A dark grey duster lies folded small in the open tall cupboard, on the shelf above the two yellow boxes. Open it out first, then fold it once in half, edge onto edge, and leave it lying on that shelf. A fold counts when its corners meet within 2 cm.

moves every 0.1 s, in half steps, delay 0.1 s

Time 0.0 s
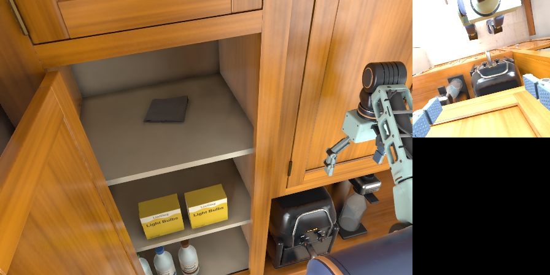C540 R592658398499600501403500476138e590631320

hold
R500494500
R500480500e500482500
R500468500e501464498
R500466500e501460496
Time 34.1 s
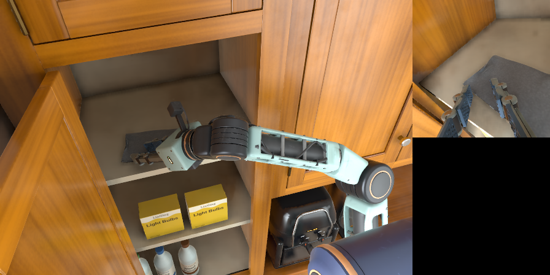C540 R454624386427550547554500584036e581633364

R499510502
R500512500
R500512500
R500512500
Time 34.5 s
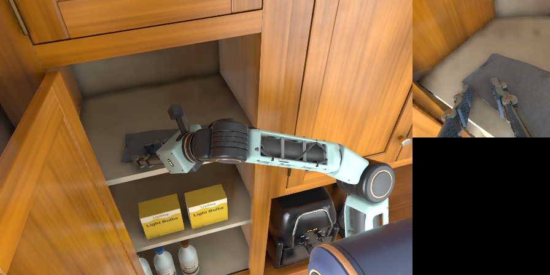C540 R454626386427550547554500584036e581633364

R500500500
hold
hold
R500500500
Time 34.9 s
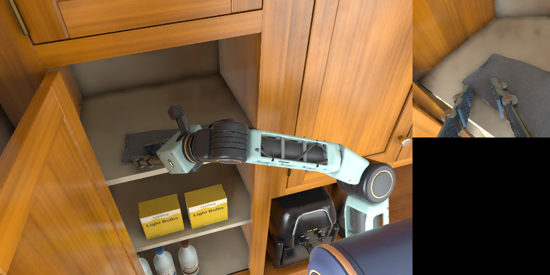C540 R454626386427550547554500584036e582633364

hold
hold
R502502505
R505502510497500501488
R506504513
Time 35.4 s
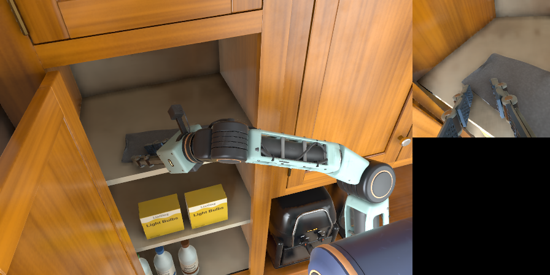C540 R454626386427550547554500584036e582633364

R505504515498500499480
R502504511
R503504510500500500491
R502504505499500502493
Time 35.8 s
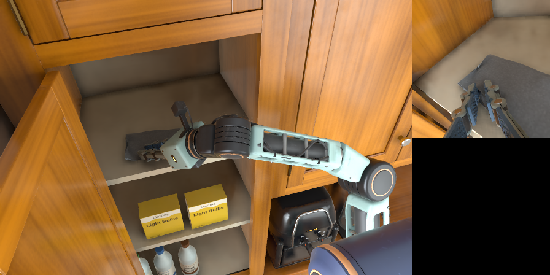C540 R456626388427550546554501584013e583634366

hold
hold
hold
R497502501
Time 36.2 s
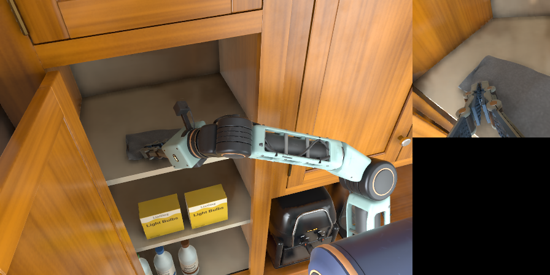C540 R456626389426549546554502584003e584634367

hold
hold
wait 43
R500494500
R501486503
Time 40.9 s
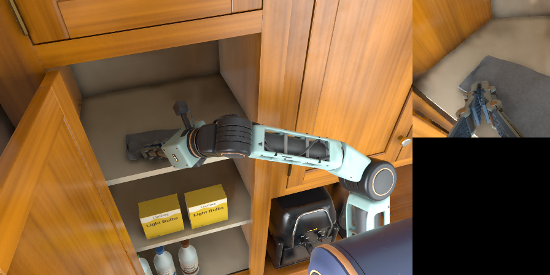C540 R456626389426550546554502584003e584634367

R501478503
R502476501
R500484500
hold
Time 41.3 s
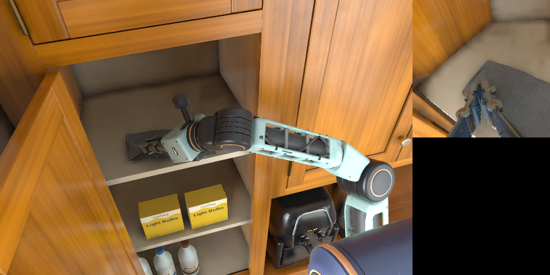C540 R456622390426550546554502584003e582634366

hold
hold
hold
R496506494
R492512487
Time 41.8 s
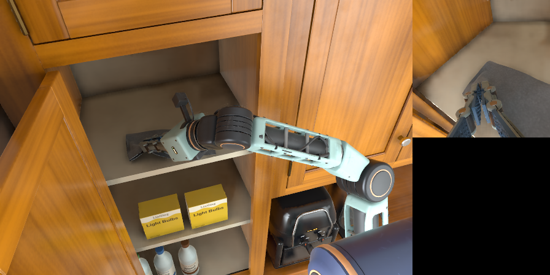C540 R456621390426550546554502584003e582633365

R491512484
R491510484500500500521
R493504491
hold
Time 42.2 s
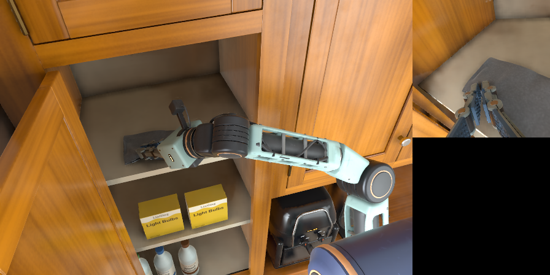C540 R454624387427550546554502584009e581633364

R499500497
hold
hold
hold
R498500499
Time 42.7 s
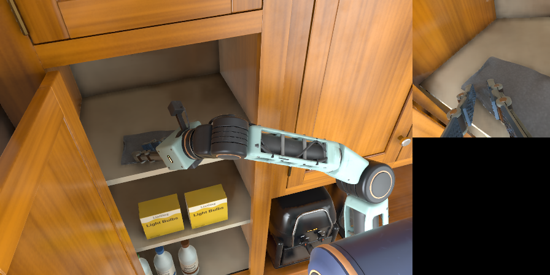C540 R454624386426550546554502584024e581633364

R498500495
R493498489
R491494484
R491482488
R498470495501502498513
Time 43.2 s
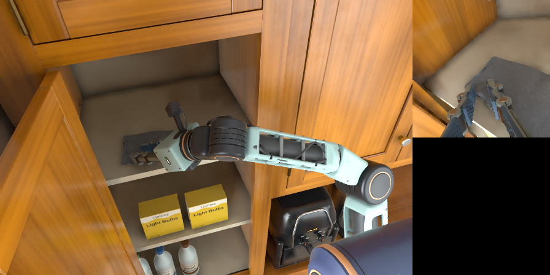C540 R453623384426550546554502584024e580632363

R508462496501504498500
R515462493501506498524
R519470494501508498500e491494484
R515482493503506499500e496496488
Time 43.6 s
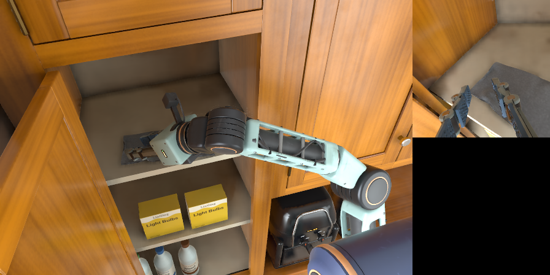C540 R454616383428550548556501583048e576630358

R510494497
R503498499500502500500
hold
hold
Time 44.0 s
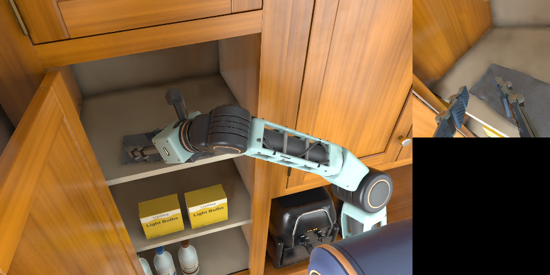C540 R456613382430550551559500581050e575630356

hold
hold
R490512505499498502492
R478524509497494503483
R470534513497492503500
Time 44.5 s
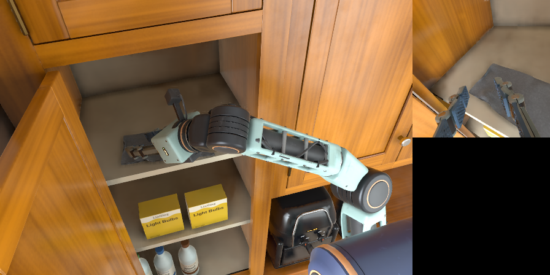C540 R455614382430550550559500581048e575630357

R471536511497492503500
R482534504497496503500
R493526502
R500512500
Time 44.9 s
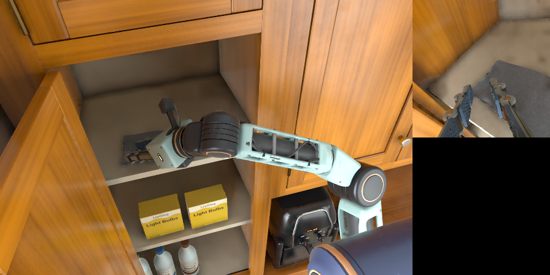C540 R449622384426550546555504584033e576632362

hold
hold
R500504500
R500508500
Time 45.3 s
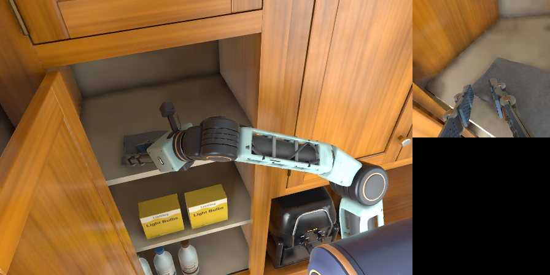C540 R449624384426550546555504584033e577632362

R500510500
R500510500
R500512500
R500512500
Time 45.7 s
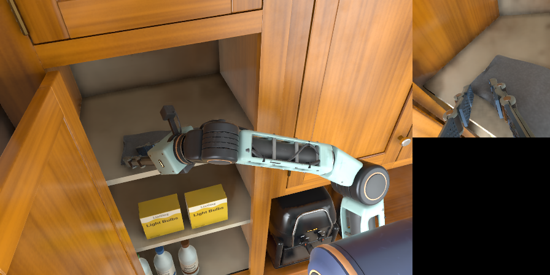C540 R449626384426550546555504584033e578632363

R500500500
hold
hold
hold
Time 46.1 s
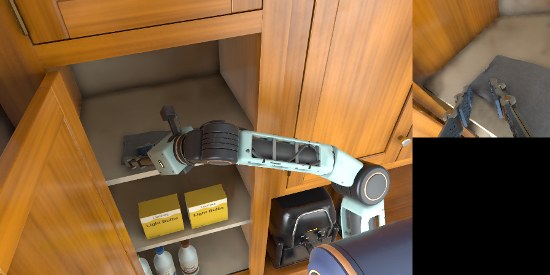C540 R449626384426550546555504584033e578632363

hold
R499500502
R501500503
R504502508497500501500
R505504510497500503490
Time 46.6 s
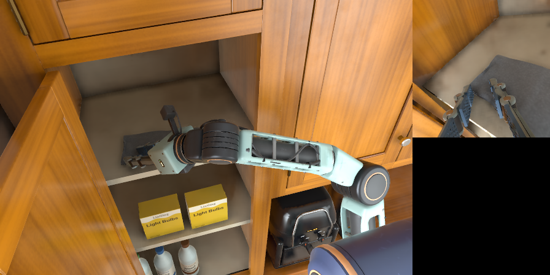C540 R450625385426550545555505584033e578633363

R506504513495500502500
R504504512492500504481
R502504511490500505500
R503504510489500507492
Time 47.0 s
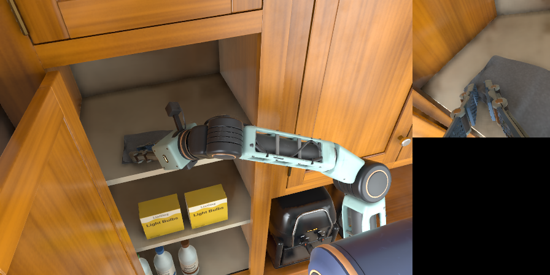C540 R451626387424549543554511583012e580634366

R500504506492500504494
R499504502
R499502497500500500495
hold
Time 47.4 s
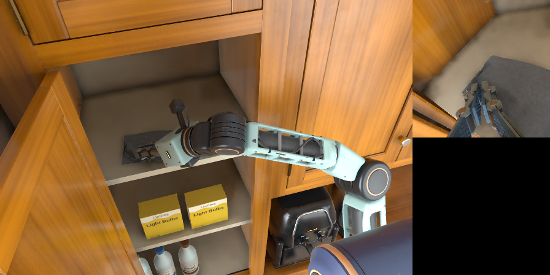C540 R451626388424549542554514583002e581634367

hold
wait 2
R498500499
R500492500
R500484500
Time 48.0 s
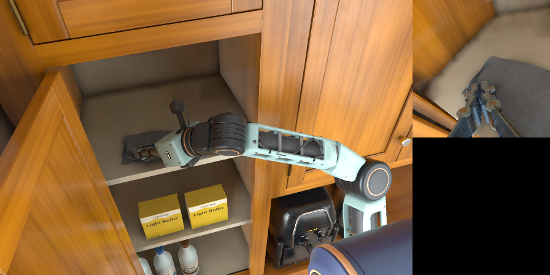C540 R451626388424549542554514583002e581634367

R501476503
R501476503
R502486501
R502496501500500500500
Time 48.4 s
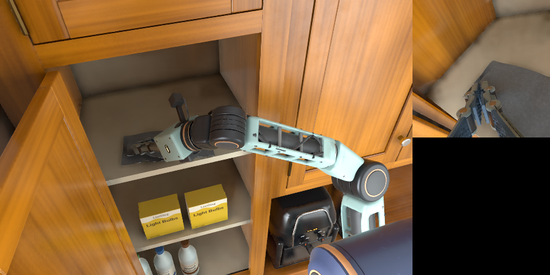C540 R451622388424549542554514583002e579634366

hold
hold
hold
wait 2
R498500499e509486475
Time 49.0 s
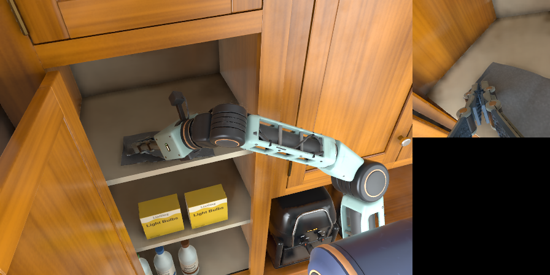C540 R452621389424549542554514583002e579634366

Re515476452
R499500496e515474446
Re510478446
Re508480446
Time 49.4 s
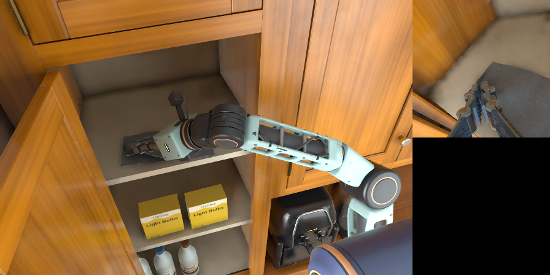C540 R452621388424549542554514583002e582630358

R500500500500498500500e503484455
Re500492475
hold
hold
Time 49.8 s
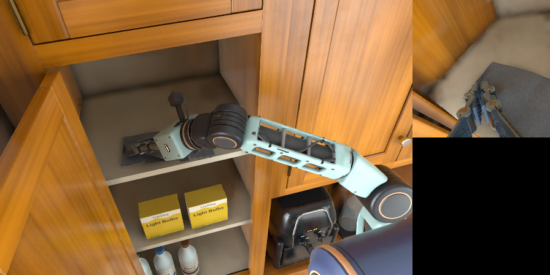C540 R452621388423549541554514583002e583627349

hold
hold
R499484508503508503500
R497466520503518510500
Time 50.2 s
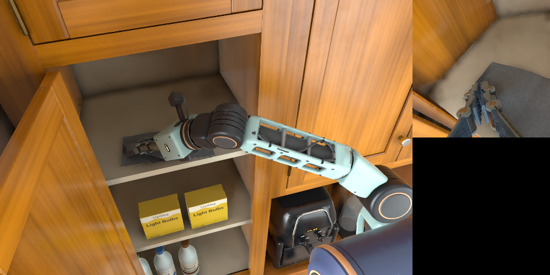C540 R452621389423549542554514583002e583627349

R496450528503528516500
R498442537503534522500
R500448542499534527500
R501460547494534530500
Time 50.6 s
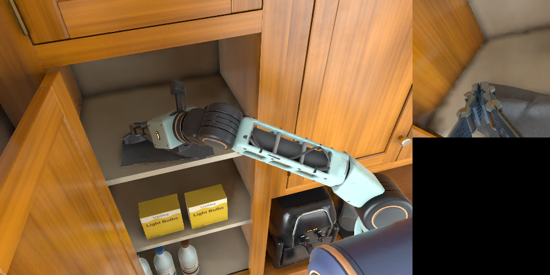C540 R451610396428539558568521570002e578625342

R502470549489532530500
R500478549485530531500
R499486551485530531500
R499494552485530531500
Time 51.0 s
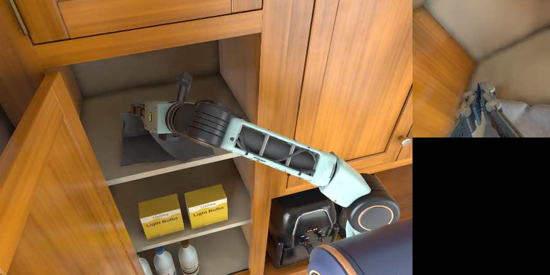C540 R451604406436530571575543550002e572626343

R497506556483532530500
R498516559481532529500
R496524560481530529500
R497530558480530527500
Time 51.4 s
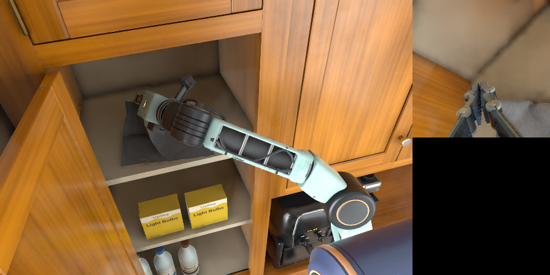C540 R450606419448528580572564525002e563629348

R497540556478530526500
R496550554479528524500
R499550546482524521500
R498546535484520516500
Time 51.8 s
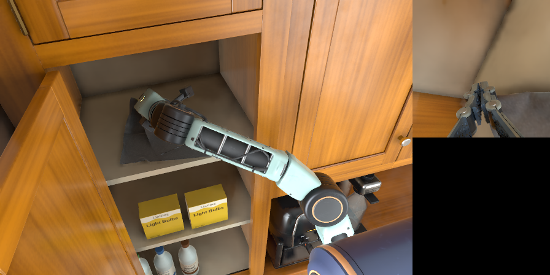C540 R449615430460532586562579499002e554634353

R498538523490514511500
R499528515494508506500
R502512507
R501504503
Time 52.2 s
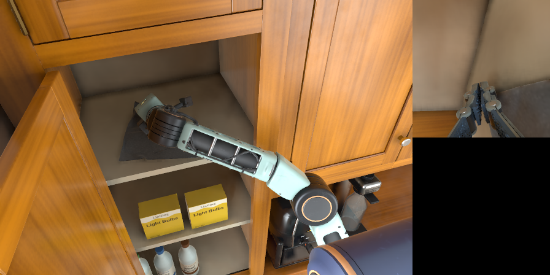C540 R449622435465536587555582488002e550637355

hold
hold
hold
R500492500500500500520
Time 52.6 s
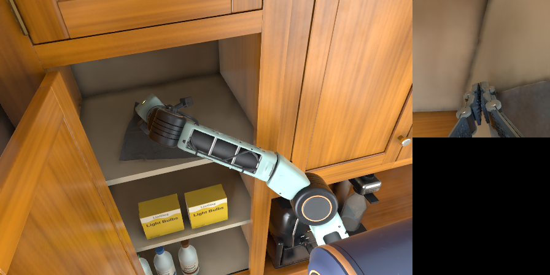C540 R449623435465536586555582488002e550637355

R500486500
R501486503
R500490506
R502494513502500501500
